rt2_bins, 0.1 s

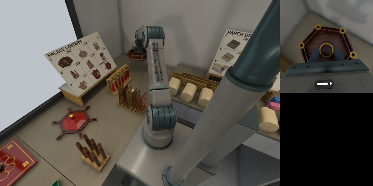R 522 -610 982, 32 -42 -85, -80 -60 0, 46. Base. Camera -15 339 1525, 34 -63 -70, -87 -49 1

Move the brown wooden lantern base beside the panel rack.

0 122 137 138 128 128 131 172 128 128 128
